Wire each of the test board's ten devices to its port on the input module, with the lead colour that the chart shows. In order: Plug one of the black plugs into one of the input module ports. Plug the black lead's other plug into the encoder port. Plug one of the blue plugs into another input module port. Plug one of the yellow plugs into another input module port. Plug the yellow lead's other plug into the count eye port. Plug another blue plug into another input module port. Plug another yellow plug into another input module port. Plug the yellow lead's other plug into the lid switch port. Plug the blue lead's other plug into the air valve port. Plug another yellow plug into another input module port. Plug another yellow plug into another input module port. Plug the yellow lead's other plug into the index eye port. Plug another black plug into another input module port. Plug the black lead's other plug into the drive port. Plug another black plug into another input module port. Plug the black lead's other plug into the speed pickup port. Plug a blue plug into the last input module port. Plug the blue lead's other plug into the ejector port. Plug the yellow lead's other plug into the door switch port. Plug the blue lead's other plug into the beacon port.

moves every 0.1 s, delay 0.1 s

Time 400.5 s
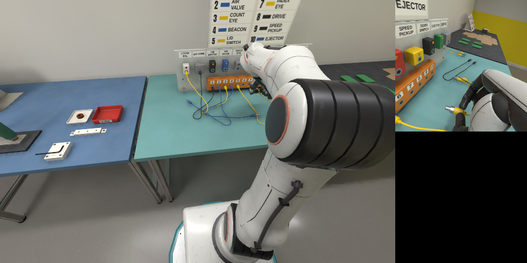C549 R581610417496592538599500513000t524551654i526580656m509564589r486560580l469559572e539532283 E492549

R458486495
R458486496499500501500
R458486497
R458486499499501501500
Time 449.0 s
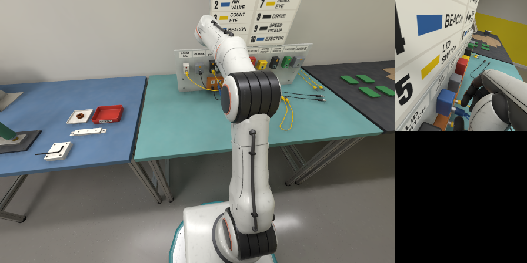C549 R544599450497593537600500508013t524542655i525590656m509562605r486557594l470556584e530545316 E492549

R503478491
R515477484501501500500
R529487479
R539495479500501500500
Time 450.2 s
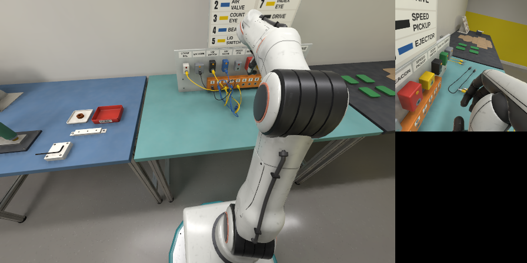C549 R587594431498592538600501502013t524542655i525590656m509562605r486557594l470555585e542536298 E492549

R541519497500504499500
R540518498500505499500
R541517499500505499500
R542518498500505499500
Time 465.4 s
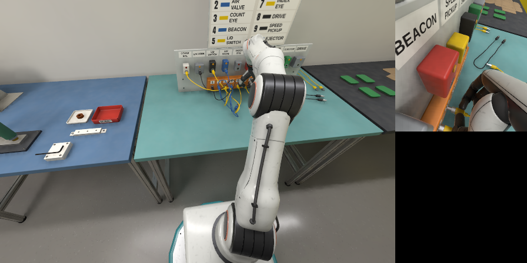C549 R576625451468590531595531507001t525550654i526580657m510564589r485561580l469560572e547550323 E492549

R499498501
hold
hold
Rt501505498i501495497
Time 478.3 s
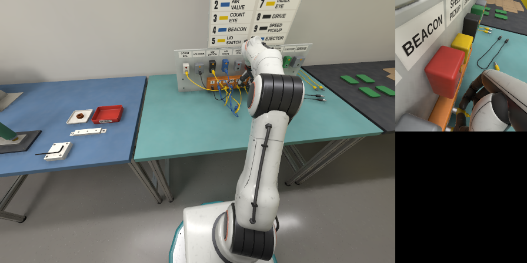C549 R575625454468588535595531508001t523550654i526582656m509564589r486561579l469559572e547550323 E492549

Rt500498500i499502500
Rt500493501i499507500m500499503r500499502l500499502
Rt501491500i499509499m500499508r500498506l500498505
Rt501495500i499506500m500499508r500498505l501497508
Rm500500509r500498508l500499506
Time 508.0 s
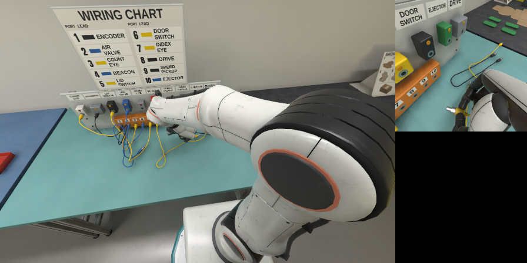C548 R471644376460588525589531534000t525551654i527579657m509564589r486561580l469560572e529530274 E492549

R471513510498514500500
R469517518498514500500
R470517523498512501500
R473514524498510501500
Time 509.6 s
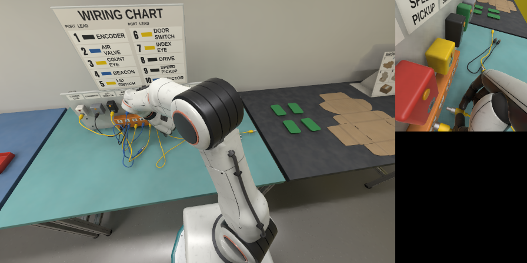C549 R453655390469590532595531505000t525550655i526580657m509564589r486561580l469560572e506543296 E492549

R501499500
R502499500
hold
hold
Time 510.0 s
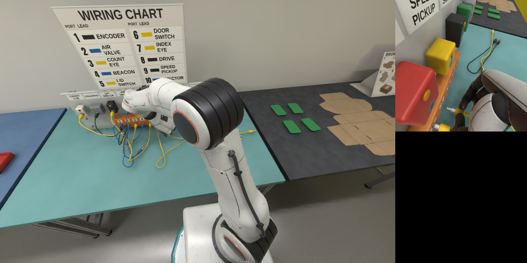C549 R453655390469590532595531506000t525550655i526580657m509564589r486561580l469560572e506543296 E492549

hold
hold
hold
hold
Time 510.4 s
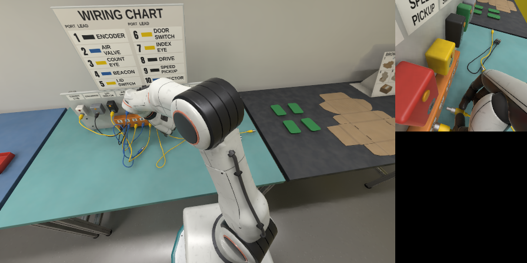C549 R453655390469590532595531506000t525550655i526580657m509564589r486561580l469560572e506543296 E492549

hold
hold
hold
hold
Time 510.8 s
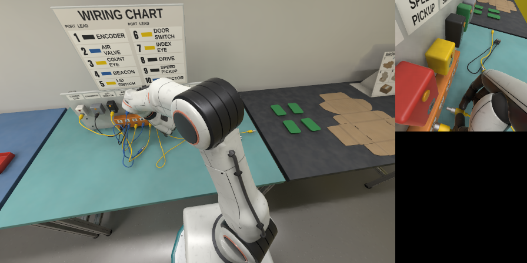C549 R453655390469590532595531506000t525550655i526580657m509564589r486561580l469560572e506543296 E492549

hold
R501498500
R501497501501500500500
R501497502
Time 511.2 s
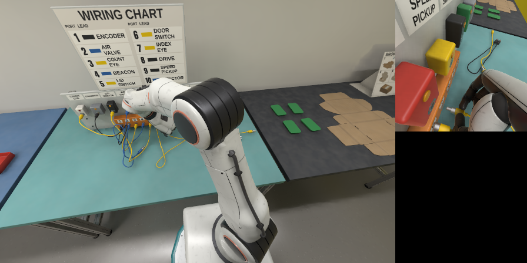C549 R453655390469589532595531506000t525550655i526580657m509564589r486561580l469560572e506543296 E492549

R501497502501499500500
R501497502
R501497502
R501498502
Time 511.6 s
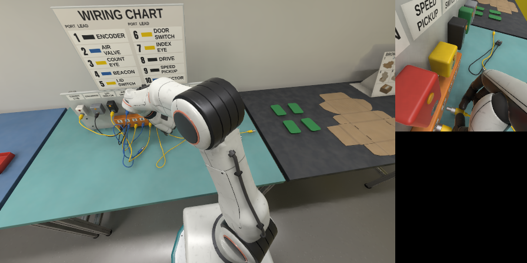C549 R453654391469589533595531507000t525550655i526580657m509564589r486561580l469560572e506543296 E492549

R500499501
R500499501
hold
R501499501
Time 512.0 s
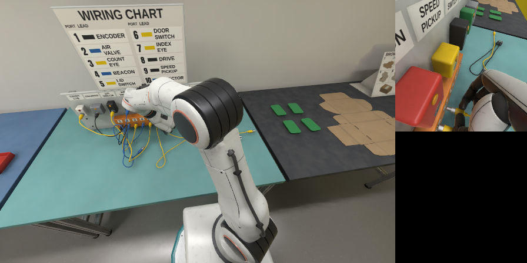C549 R453654392469589533595531507000t525550655i526580657m509564589r486561580l469560572e506544296 E492549

R501498501
hold
R501499500
hold
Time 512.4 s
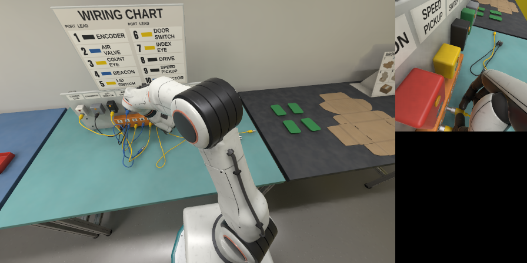C549 R453653393469589533595531507000t525550655i526580657m509564589r486561580l469560572e506544297 E492549

R501500501
R501499501
hold
R500498501
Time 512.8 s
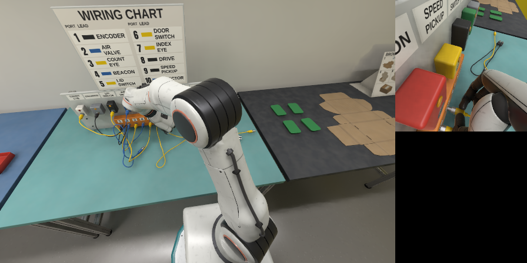C549 R453654393469589533595531507000t525550655i526580657m509564589r486561580l469560572e506544297 E492549

R499499502
R501499499t501505497i501495498
Rt501506497i501494498
hold
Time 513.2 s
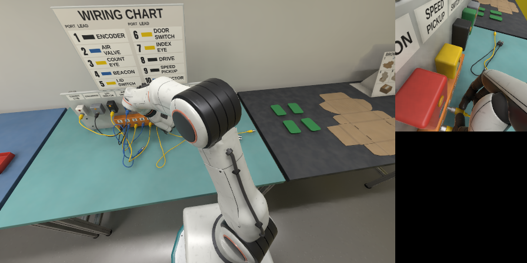C549 R453653393469589533595531507000t525550654i526580657m509564589r486561580l469560572e506544297 E492549

Ri501494497
hold
hold
hold
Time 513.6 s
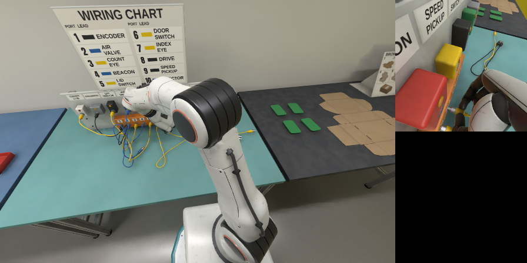C549 R453654393469589533595531507000t525550654i526580657m509564589r486561580l469560572e506544297 E492549

Rt500505498i501496498
hold
R500499500t500506497i501494497
hold
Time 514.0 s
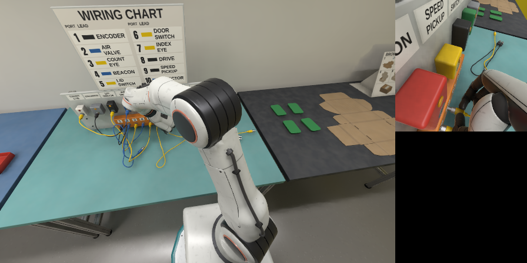C549 R453654393469589533595531507000t525550654i526580657m509564589r486561580l469560572e505544297 E492549

R501499501
R501499501
R500499501t501506498i501493497
R500499502t501508497i501492496
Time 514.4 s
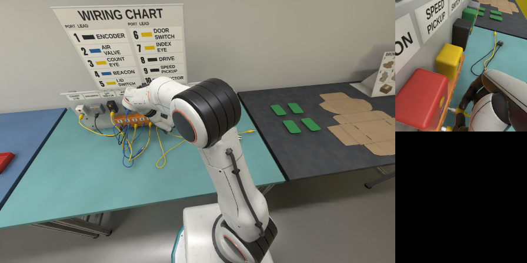C549 R453654394469589533595531507000t524551654i526580657m509564589r486561580l469560572e505544297 E492549

Rt502509496i502491495
R500498503t502510495i502489494
R500498503t502511495i502488494
Rt502513494i503487493
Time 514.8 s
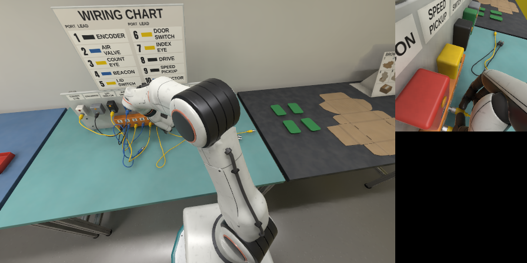C549 R453654394469589533595531507000t524551654i526580657m509564589r486561580l469560572e505545298 E492549

hold
hold
R500498502
hold
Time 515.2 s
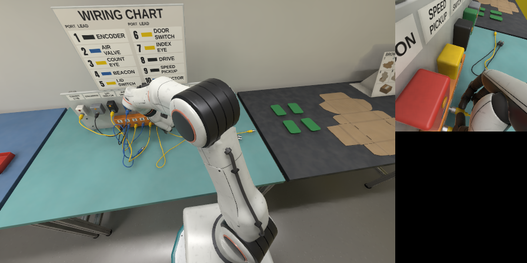C549 R453654394469589533595531506000t524551654i527580656m509564589r486561580l469560572e505545298 E492549

hold
hold
hold
hold
hold
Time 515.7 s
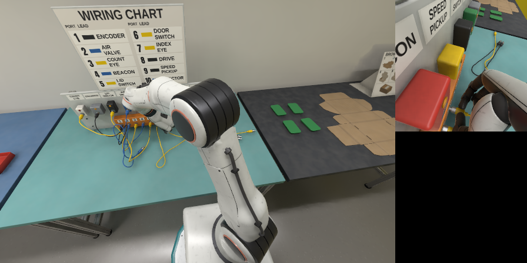C549 R453654394469589533595531506000t524551654i527580656m509564589r486561580l469560572e505545298 E492549

Rt503514493i502485492
R500498503t503516492i502483491
R500498504
hold
R501498504
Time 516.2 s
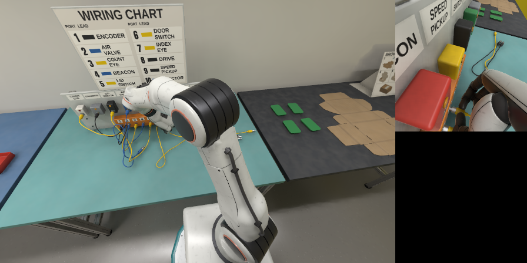C549 R453654395469589533595531506000t524552654i526579656m509564589r486561580l469560572e505545298 E492549

R500498506
R500498507
R500498507
R500497507
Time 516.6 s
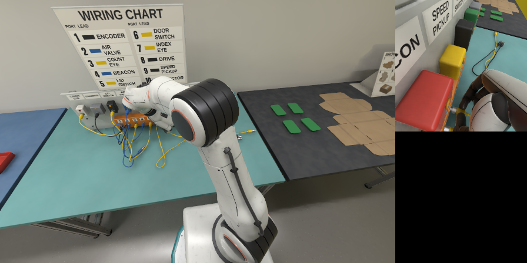C549 R453654395469589533595531506000t523552654i526579656m509564589r486561580l469560572e505545299 E492549

R500497507
R500497508
R500498508
R500498508
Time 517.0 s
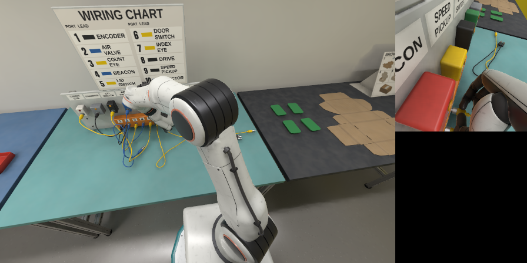C549 R453653396469589533595531506000t522552654i526580657m509564589r486561580l469560572e505545299 E492549

R499498508
R499498507
hold
Rt507516492
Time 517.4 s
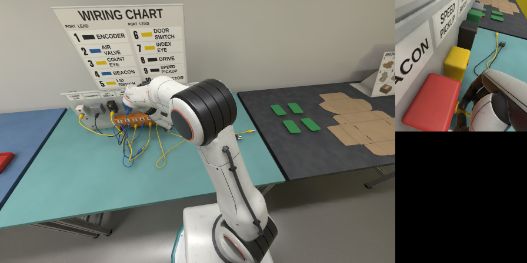C549 R452653397469589533595531506000t522552654i526580657m509564589r486561580l469560572e504546300 E492549

hold
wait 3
R500497504
R501497502
R501498501
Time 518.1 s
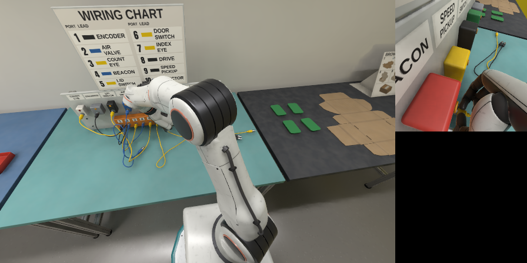C549 R452653397469589533595531507000t522552654i526580657m509564589r486561580l469560572e504546299 E492549

R501498500
R501498499
R501498499
hold
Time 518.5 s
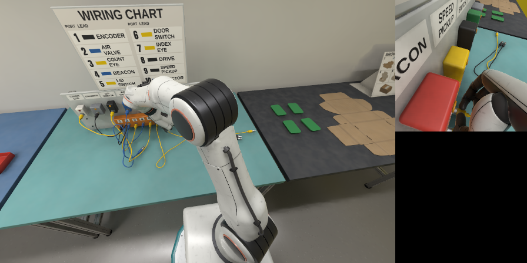C549 R452654397469589533595531507000t524551654i526579657m509564589r486561580l469560572e505545299 E492549

hold
hold
hold
hold
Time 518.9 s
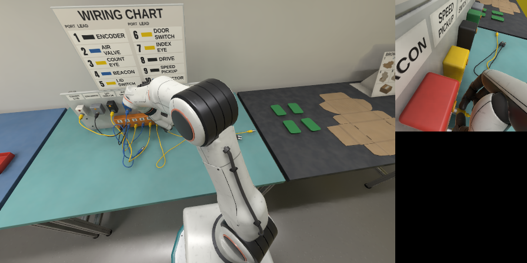C549 R452654397469589533595531507000t524551654i526579657m509564589r486561580l469560572e505545299 E492549

R501498499
hold
hold
hold
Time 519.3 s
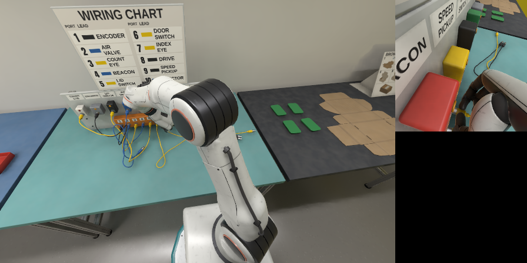C549 R453653397469589533595531507000t524551654i526579657m509564589r486561580l469560572e505545299 E492549

hold
hold
hold
hold
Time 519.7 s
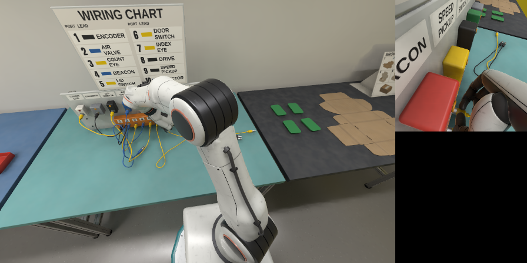C549 R452653396469589533595531507000t524551654i526579657m509564589r486561580l469560572e505545299 E492549

hold
hold
hold
hold
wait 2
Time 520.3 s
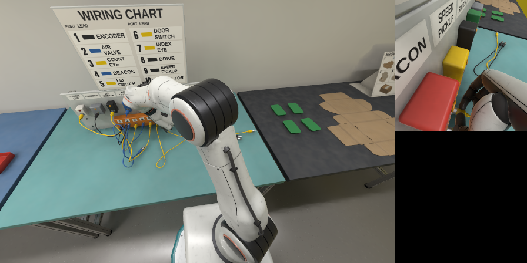C549 R452653396469589533595531507000t524551654i526579657m509564589r486561580l469560572e505545299 E492549

hold
R501498498
hold
R502498497
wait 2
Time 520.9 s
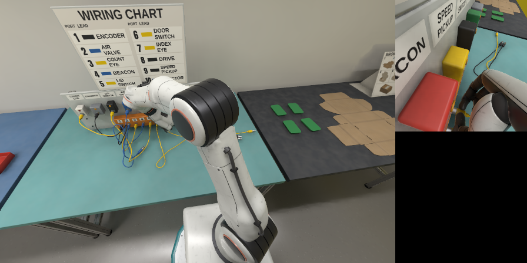C549 R453653396469589533595531507000t524551654i526579657m509564589r486561580l469560572e505545298 E492549

hold
hold
hold
hold
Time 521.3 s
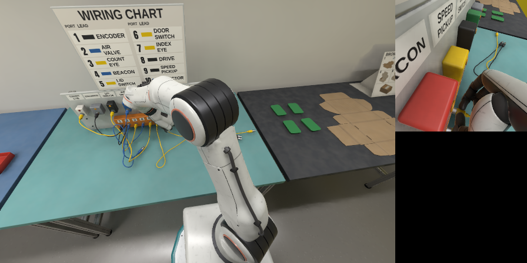C549 R452653399469589533595531506000t525551654i526579657m509564589r486561580l469560572e504544300 E492549

hold
hold
hold
hold
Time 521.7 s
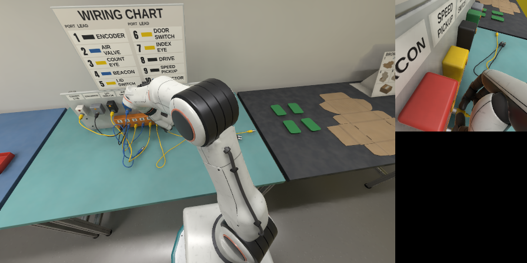C549 R452653399469589533595531506000t525551654i526579657m509564589r486561580l469560572e504544300 E492549

hold
hold
hold
hold
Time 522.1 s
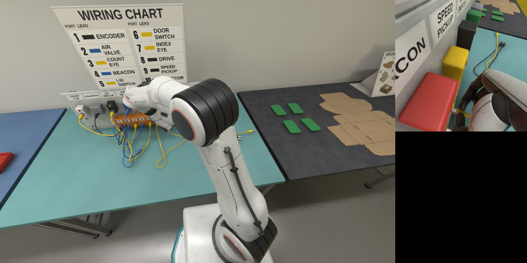C549 R452653399469589533595531506000t525551654i526579657m509564589r486561580l469560572e504544300 E492549

hold
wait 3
R501499499500500500500
hold
hold
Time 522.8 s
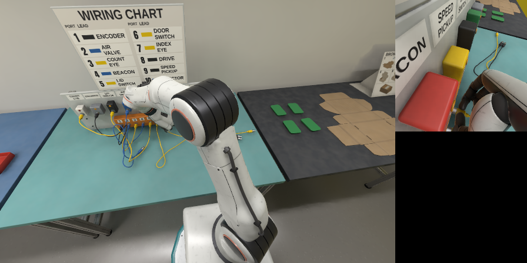C549 R453653396469589533595531507000t525551654i526579657m509564589r486561580l469560572e505545298 E492549

hold
Ri503485491
Rt502508496i501492496
Rt500499500i499500500
Ri500501500
Rt500498500i500502500
Rt500498500i500502500
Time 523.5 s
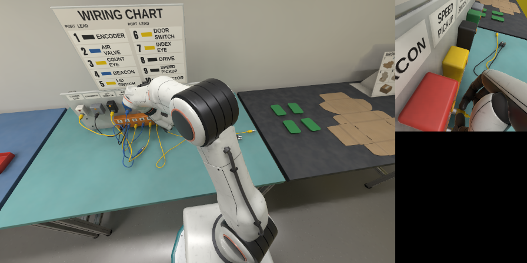C548 R450652401469589533595531506001t524550655i526580657m509564589r486561580l469560572e502544303 E492549

Rt500496500i499503500
Rt500492500i499511499m500498507r500497504l500499502
Rt500495500i499509499m500497510r500497509l501497507
Rm500498511r500497509l501498505
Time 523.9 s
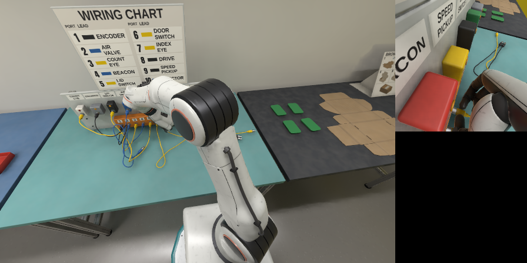C549 R452653396469589533595531507010t524544654i525588657m509562593r486559582l469559573e505545299 E492549

Ri500501500m500500509r500499504l501498507
Rm500501506r500500503l501499506
Ri500499500r500500503
Rm500501502
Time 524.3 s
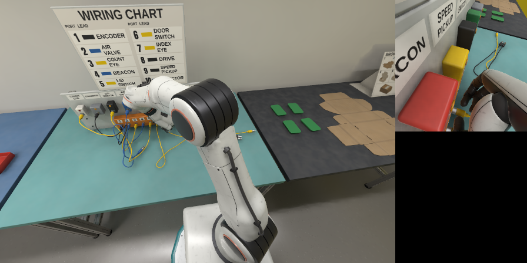C549 R453653396469589533595531507012t524543654i525591656m509561603r486557589l470556581e505545299 E492549

Rr500500503l500500501
hold
Rr500500502
Rl500500501
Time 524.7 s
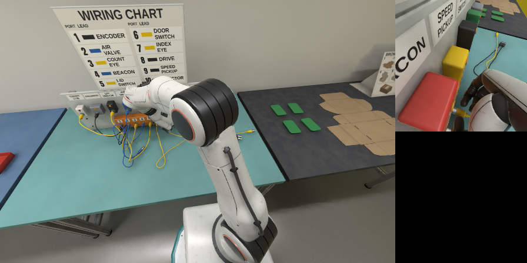C549 R453653396469589533595531507012t524543654i525591656m509562605r486557593l470556584e505545299 E492549

hold
hold
hold
hold
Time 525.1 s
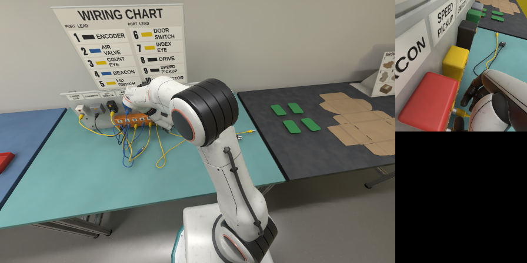C549 R453653396469589533595531507012t524543654i525591656m509562605r486557594l470556585e505545299 E492549

hold
R501497499
R502488495
R504479489500501500500
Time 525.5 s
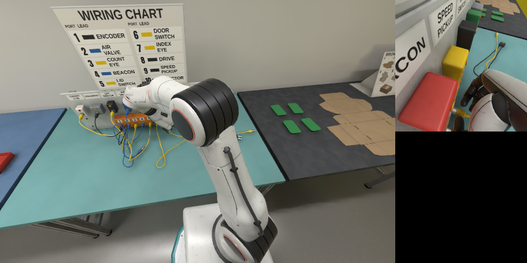C549 R453653396469589533595530507012t524543654i525591656m509562605r486557594l470556585e505544298 E492549

R512475479500503500500
R522478472501507499500
R530481470501509498500
R536485471500511497500
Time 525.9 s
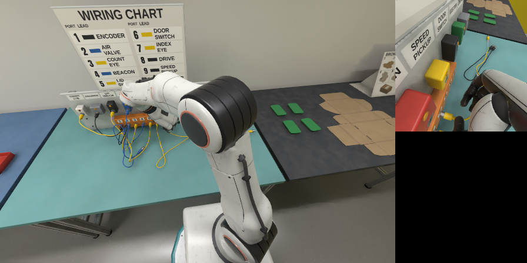C549 R458644388471589535595530502012t524543654i525590656m509562605r486557594l470556585e511540291 E492549

R538487473500512497500
R539488475500512497500
R540492479500513497500
R541496485499515496500
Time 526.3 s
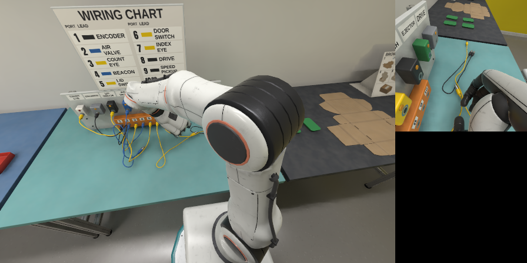C549 R476637376481589541595527485012t524543654i525590656m509562605r486557594l470556585e522534279 E492549

R541499492498517496500
R540502498498517497500
R539504501498517498500
R539504502498517498500
